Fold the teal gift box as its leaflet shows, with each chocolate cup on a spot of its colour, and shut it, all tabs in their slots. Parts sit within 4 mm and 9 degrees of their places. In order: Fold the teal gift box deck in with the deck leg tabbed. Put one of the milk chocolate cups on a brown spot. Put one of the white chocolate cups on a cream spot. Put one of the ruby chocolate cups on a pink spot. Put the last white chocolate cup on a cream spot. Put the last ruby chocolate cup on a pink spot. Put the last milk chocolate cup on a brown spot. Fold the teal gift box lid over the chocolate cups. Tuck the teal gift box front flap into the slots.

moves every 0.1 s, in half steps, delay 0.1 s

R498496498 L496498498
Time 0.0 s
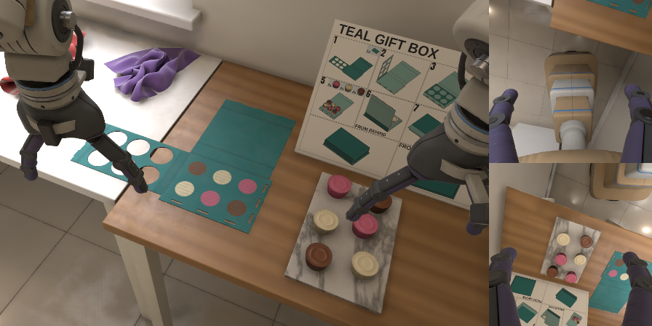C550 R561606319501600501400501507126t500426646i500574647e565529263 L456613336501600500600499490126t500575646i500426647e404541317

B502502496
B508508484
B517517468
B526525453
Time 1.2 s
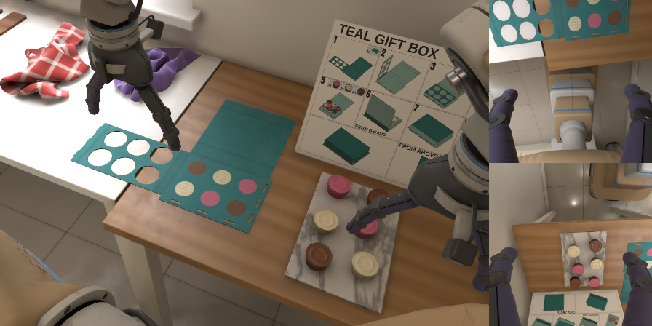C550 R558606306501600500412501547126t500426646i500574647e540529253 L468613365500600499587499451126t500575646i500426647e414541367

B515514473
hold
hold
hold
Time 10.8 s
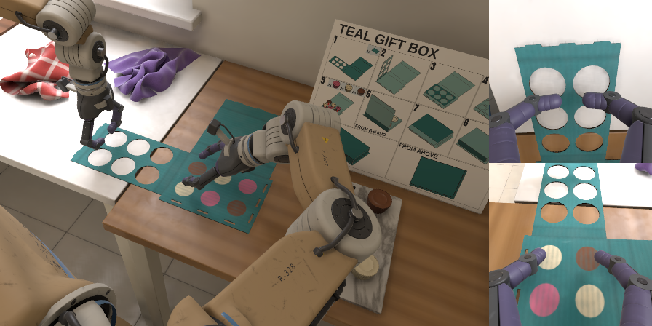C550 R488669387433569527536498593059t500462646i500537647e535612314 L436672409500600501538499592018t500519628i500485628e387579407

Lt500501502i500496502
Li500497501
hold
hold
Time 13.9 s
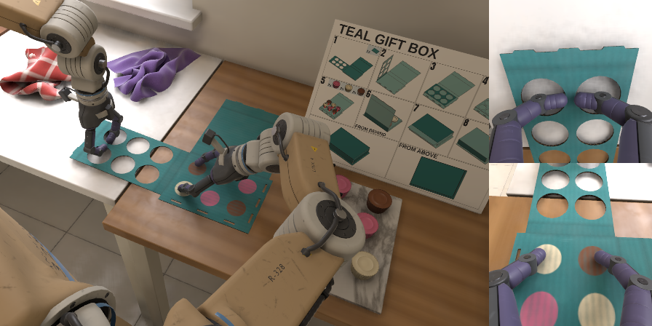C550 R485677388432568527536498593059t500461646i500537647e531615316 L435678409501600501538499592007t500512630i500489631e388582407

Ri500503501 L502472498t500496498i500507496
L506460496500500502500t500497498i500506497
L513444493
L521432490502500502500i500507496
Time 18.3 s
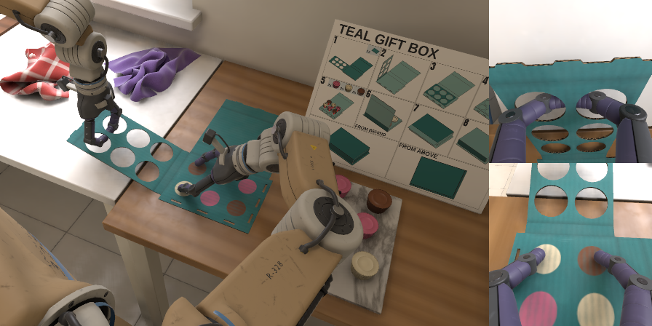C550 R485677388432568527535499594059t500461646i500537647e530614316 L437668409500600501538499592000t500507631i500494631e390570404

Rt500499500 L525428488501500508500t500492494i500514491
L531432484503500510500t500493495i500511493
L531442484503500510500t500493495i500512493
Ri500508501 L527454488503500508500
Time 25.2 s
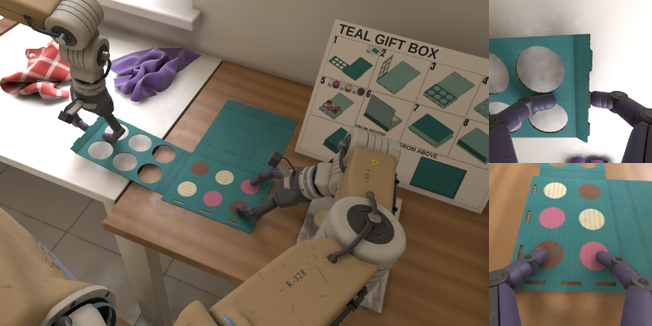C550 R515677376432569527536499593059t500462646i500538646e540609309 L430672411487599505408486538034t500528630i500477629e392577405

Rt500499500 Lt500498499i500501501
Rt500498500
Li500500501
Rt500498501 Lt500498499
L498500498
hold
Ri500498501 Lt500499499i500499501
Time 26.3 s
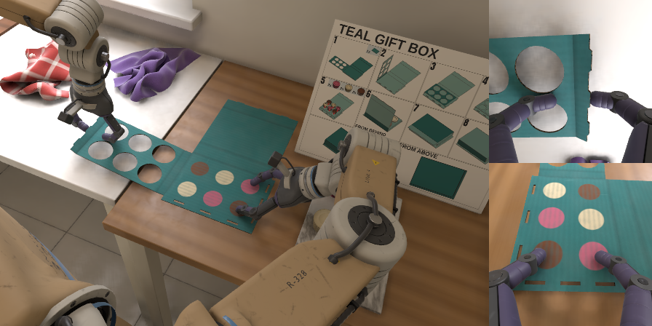C550 R516677376433569527536498593059t500462646i500538647e540609309 L430672411487599505408486537035t500529631i500477630e392577405

hold
Ri500499501 L496494500498500498500
R492516495 L490486503497500490500
R492518495 L484480505493500481500
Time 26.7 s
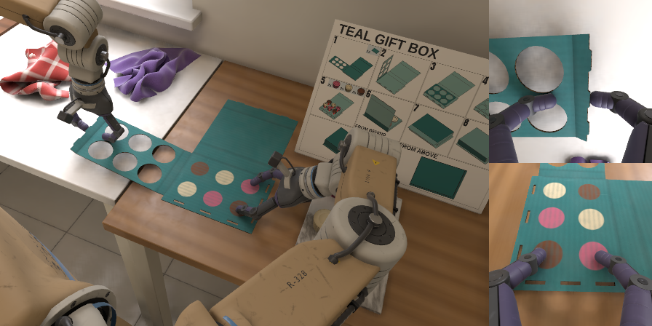C550 R516677376432568527536498593059t500462646i500538647e540609309 L429671411490599504408489538035t500528630i500476630e389577406

L488478503488500473500t500502500i500495500
Rt500498501 L494478502485500467500i500494500e409498515
L498480500485500465500
L498484498488500469500
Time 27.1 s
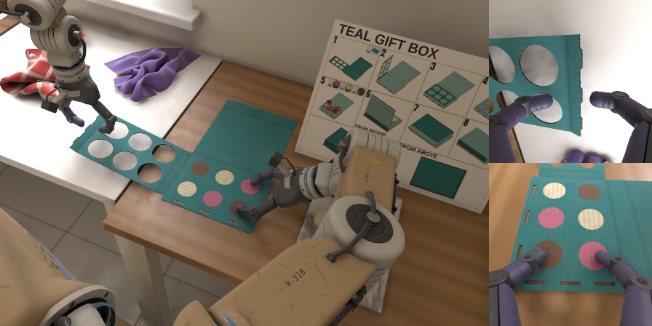C550 R516676376432568527536498593059t500462646i500538647e540609310 L428667412511599495408512538042t500530630i500471630e371576409

L500490498493500481500
hold
Rt500497500
hold
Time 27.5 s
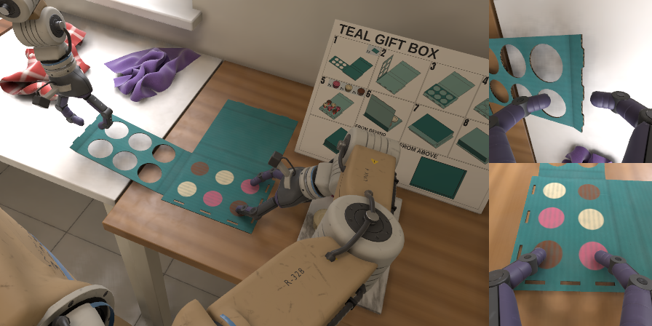C550 R516676376432568527536498593059t500462646i500538647e540609310 L428666412519598492410521537043t500530630i500470630e365577409

L498502498496500496500
Ri500501500 L496510498491500483500
Rt500498501 L496518500488500471500
L498522500487500465500
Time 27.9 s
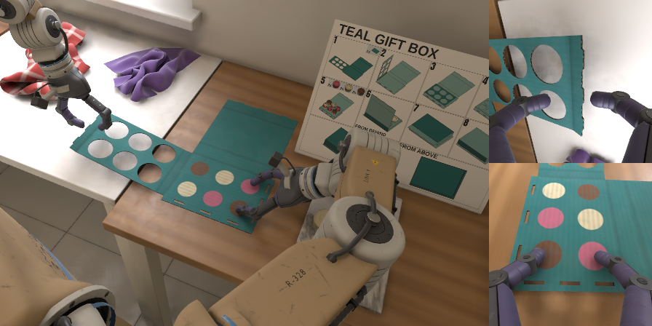C550 R516677376432568528536498593059t500461646i500538646e540609310 L428668412529595487412532536043t500530630i500470630e358582409

L504522496488500471500
L519514489495500488500
L529508486504500504500
L523504488509500519500
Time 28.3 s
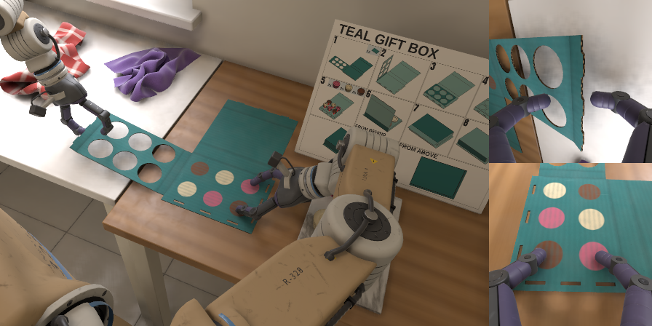C550 R515677376432569527536499593059t500462646i500538646e540609310 L432672410539591483416542535043t500530630i500470630e356587409

Ri500500501 L511502493512500529500
L504498496515500533500
L502498498515500535500e593466495
Rt500497501 L500498498515500535500
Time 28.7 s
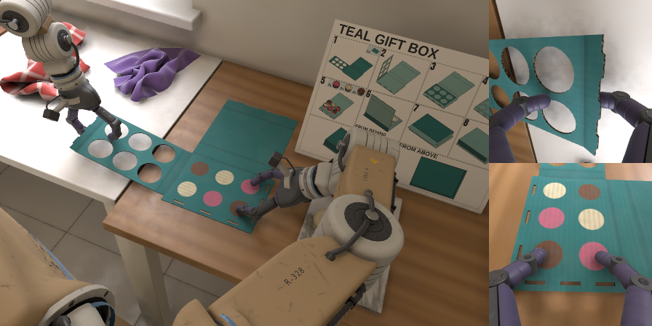C550 R515677376432568527536499593059t500462646i500538646e540609310 L433673410518598492409520537043t500530630i500470630e371581409

L500500498515500535500
Rt500496501 L498502498515500535500
L498502498512500529500
L498500498507500517500
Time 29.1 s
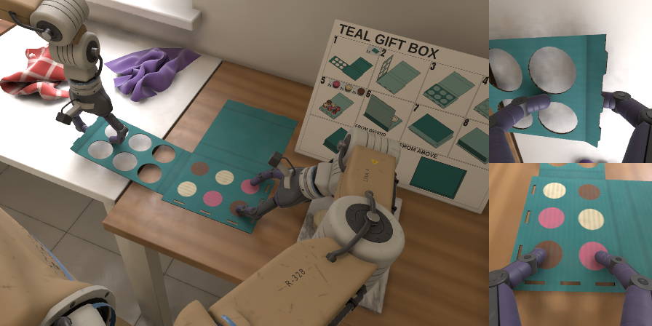C550 R516677376432568527536498593059t500462646i500538646e540609310 L433673410496600501408495538045t500532632i500470629e388578406

Li500500502
Ri500501501 L496500500502500504500t500497498i500500503
Lt500497497i500500504
Lt500496497
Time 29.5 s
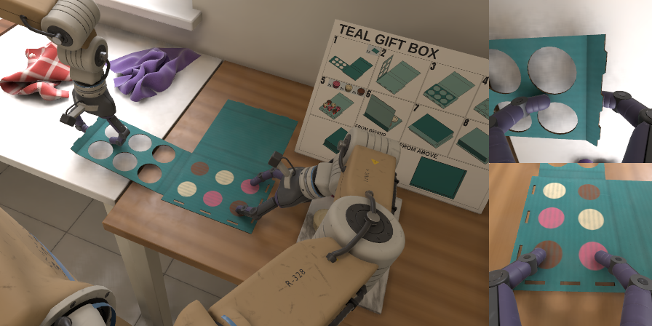C550 R516677376432568527536498593059t500462646i500538647e540609310 L433673410493600502408493538045t500532632i500470629e390578405

Lt500496496i500500504
Li500500504
hold
L500504498503500508500t500496496i500500504
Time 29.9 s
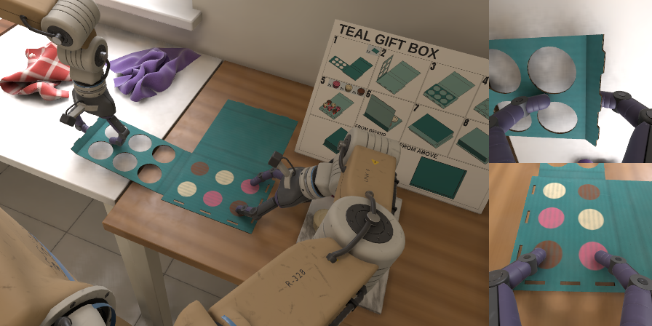C550 R516677376432568527536498593059t500462646i500538647e540609310 L432673410493600502408493538045t500532631i500470629e390578406

L504514496509500519500t500495496i500500504
L504516496510500523500
Ri500502501 L504510496i500499505
Lt500493496
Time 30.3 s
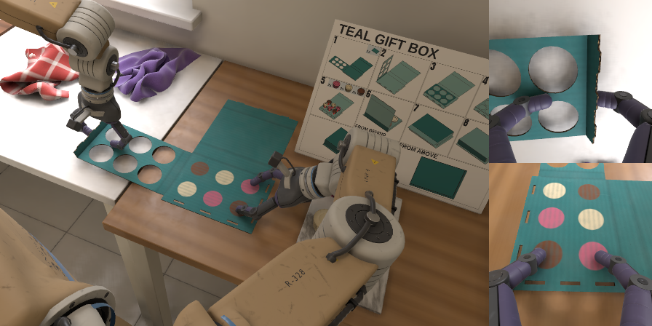C550 R516677376432568527536498593059t500461646i500538647e540609310 L433675410483598507409482537044t500532630i500472631e398580403

L502500496t500493496i500498503
hold
Li500500498
L509502493497500492500t500495498i500500497
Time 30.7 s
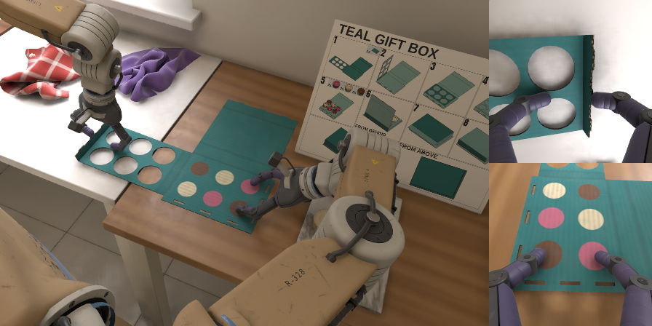C550 R516677376432568527536498593059t500461646i500538647e540609310 L432676410482598507409481537043t500530628i500470634e399580402

L517508491493500481500t500495499
L521510490490500475500
L523508488490502477500t500494499
L521512488490502475500
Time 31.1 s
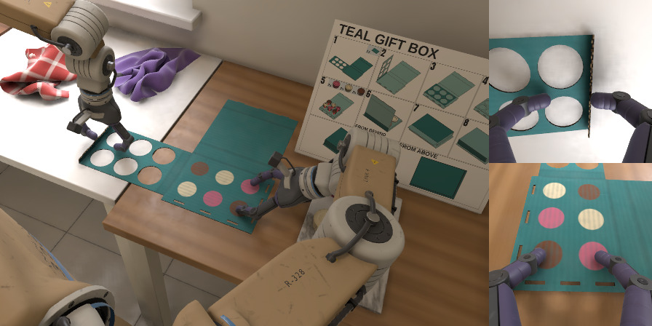C550 R516677376432568527536498593059t500462646i500538647e540609310 L435677409495600502408495538042t500529628i500470631e392581405

L515516491490500473500t500496501
Ri500503501 L508512495492500479500
Lt500497501
L502494496500500500500t500499503
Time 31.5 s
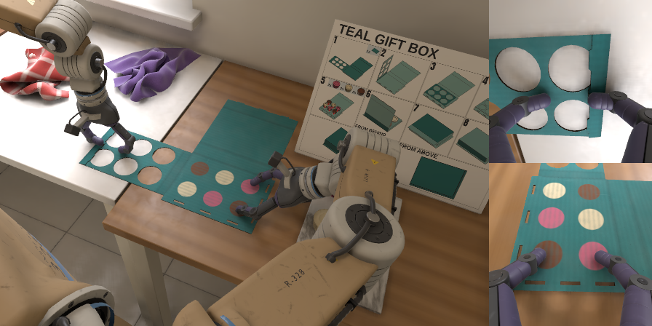C550 R515677376433568527536498593059t500462646i500538647e540609310 L437679408507600497408508538040t500527627i500470631e385584408

L498482498503500510500t500500503
L492472501507500519500
Rt500496501 L484466505510502525500t500502502
L475470506510500523500t500502501
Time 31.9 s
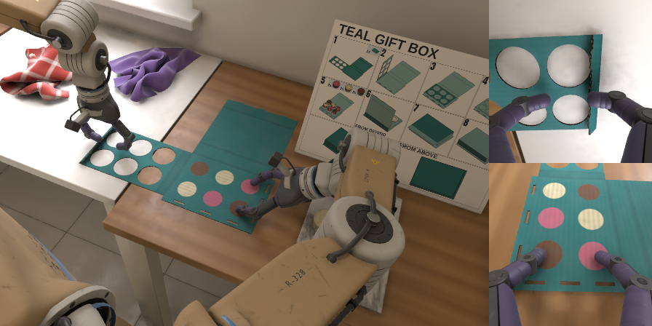C550 R516677376432568527536498593059t500461646i500538647e540609310 L435675409495600501408495538040t500527630i500470631e391580406

L473478510509500517500t500503500e523478488
L477488508503500510500
hold
Ri500504500
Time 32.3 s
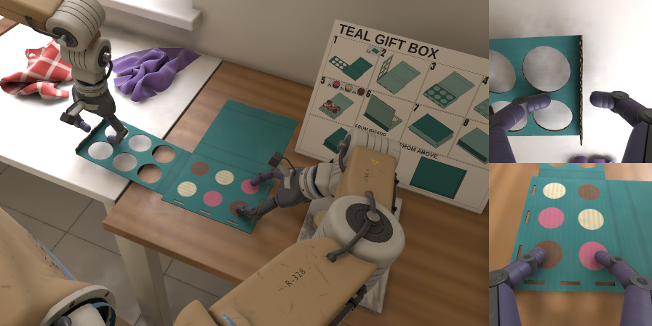C550 R516677376432568527536498593059t500461646i500538647e540609310 L431672411487599505408486538043t500530631i500470631e393577404

hold
hold
L498502498495500488500
L498504500490500473500
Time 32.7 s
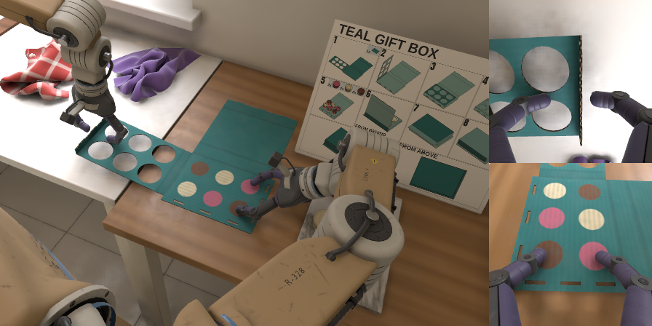C550 R515677376432568527536499593060t500462646i500538646e540609310 L431672410489599504408489538043t500530630i500470631e391577405

Rt500495500i500503501 L496504500487500465500
L496502500485500465500
L498500500485500465500
L500500498487500465500
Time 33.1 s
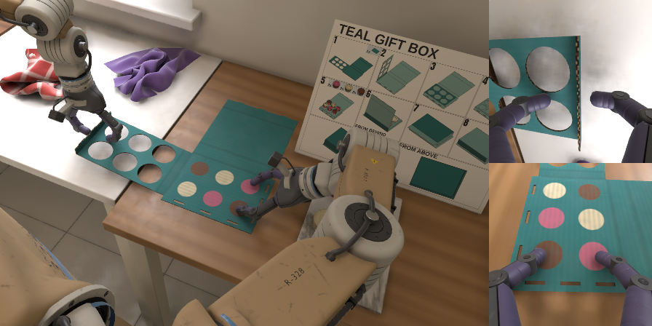C550 R515677376432568527536498593060t500461646i500538646e540609310 L431673410514599494409515538043t500530630i500470631e373581409

L500502498487500467500
L502502498487500467500
L506504496486500469500
Rt500496501 L513504493490500475500
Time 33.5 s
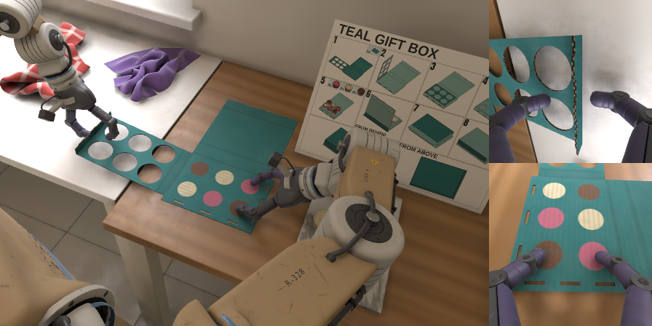C550 R515677376433568528536498593060t500461645i500538646e540609310 L432674410536592485415539535043t500530630i500470631e358587409

L525496490498500494500
L533480485505500510500e552478504
L535446483e548456502
Rt500496502i500504502 L532416482500500500500t500504501i500496502e516452497
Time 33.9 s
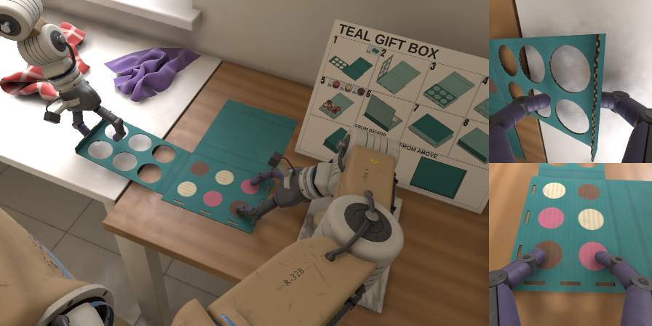C550 R515677376432568527536498593060t500461646i500537646e540609310 L438670408535592485415538535043t500530630i500470631e363584410

L533400483495500490500t500505502e500458494
L539404483493500485500e500466494
Rt500496501 L552410478493500485500t500501500e512470495
L560418473493500485500t500502504i500495507e522476496
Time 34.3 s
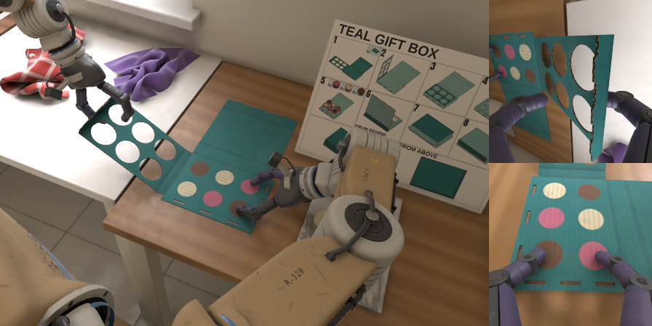C550 R516676376432568527536498593059t500462647i500538647e540609310 L447650404543588482418547534052t500535632i500467633e363576409

L571422470493500483500t500505506i500495506e530480496
Rt500496500 L577430468493500483500i500495506e536484497
Ri500505500 L581436464491500481500t500505507i500495507e542492497
L585444465492500479500t500501505i500496506e544500498
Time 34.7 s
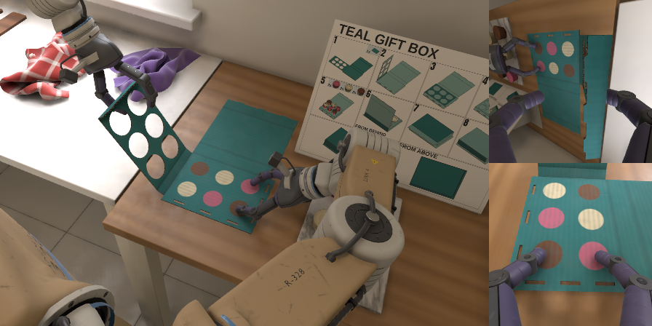C550 R516677376432568528536498593059t500461646i500538647e540609310 L463636397553582478424557531065t500541640i500459641e371572408

L587460463492500477500t500497503e544510500
Rt500497501 L591480461492500477500t500494500
L596500460490500475500t500494499
L594522457490500475500t500496499
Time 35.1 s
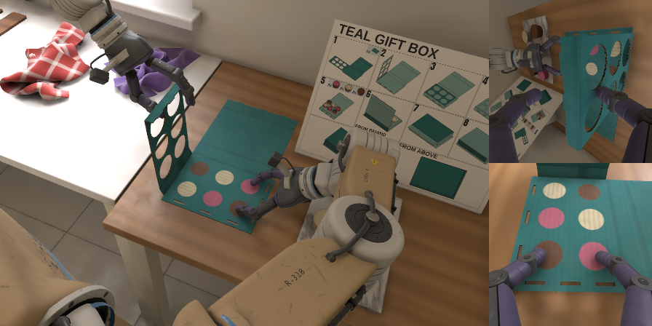C550 R515677376432568527536498593060t500462646i500538646e540609310 L482631390564571473434570527063t500537642i500457645e381576407

L581550462490500473500
L563572471490498475500t500500501
L533588487492498477500t500502501
Ri500504501 L510592497494500479500t500504501e490586499
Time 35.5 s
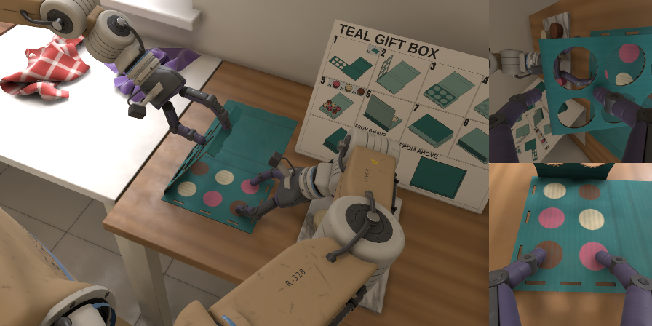C550 R515677376432568527536499593060t500462646i500538646e540609310 L496644384575558468446581522062t500535642i500457645e388593407

L490578505495500484500t500505501
R494516496 L481558507497498488500t500505502
R499502492 L486530505t500505502
R509486489 L494510502
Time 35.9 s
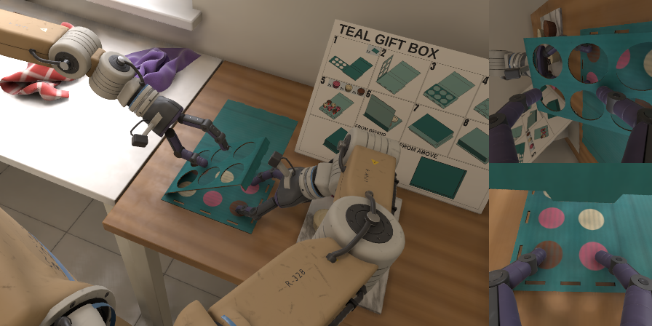C550 R515676375433569527536499593061t500461646i500539647e540609309 L494656385580551467453586519066t500540644i500457645e384603407

R536470479e517470489 Lt500503501
R559454471502498498500t500504499i500497500e519452493 Lt500503500
R565442469507486491500e507436507 Lt500503500
R554434474514470481500t500510499i500490499
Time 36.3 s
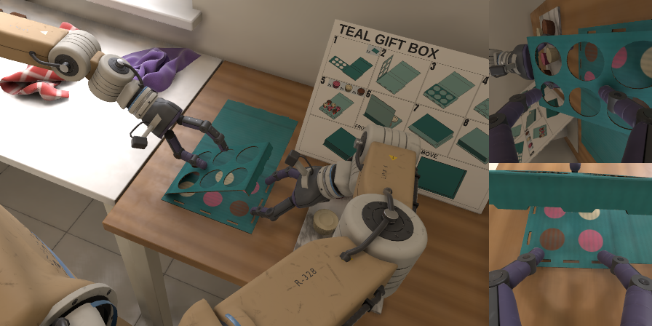C550 R526669371434570526533496594061t500462646i500539647e544601307 L494656385580551468453586519069t500543644i500457645e384603407

R527426486523452468500t500511500i500488499
R500424494529436458500t500503500i500495499
R484422497532428452500t500512497i500483496
R482424499532428452500t500509500i500491500
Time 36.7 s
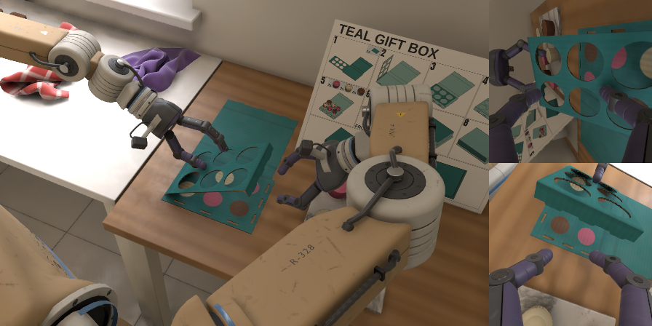C550 R530654370446583516489474596040t500472645i500528646e544583308 L494656385580551468453586519069t500543644i500457645e384603407

R480432502532428452500t500510501i500490501
R473444506532428452500t500501502i500499502 Lt500501501
R461462511532428452500t500504501i500497501
R451478514534430455500t500505500i500495500
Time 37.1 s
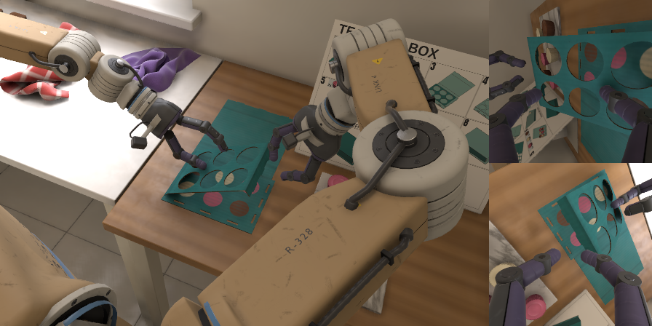C550 R526643372469594515435468568024t500480646i500520647e541569306 L494656385580551468453586519069t500543645i500457645e384603407

R449494516529438460500t500506500
R455504512523452468500t500506500i500495500
R471504508514472481500t500506500i500495500
Rt500506500i500495500
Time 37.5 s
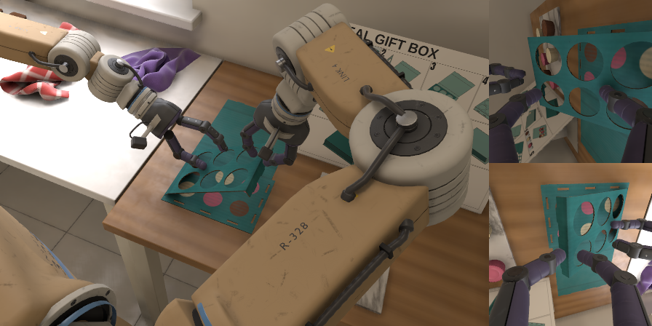C550 R518644375485596522409478536009t500488646i500514647e540566306 L494656385580551468453586519069t500543645i500457645e384603407

Rt500506500i500495500 Lt500501499
Rt500505500i500495500
Ri500495500
Ri500495500 L498498498
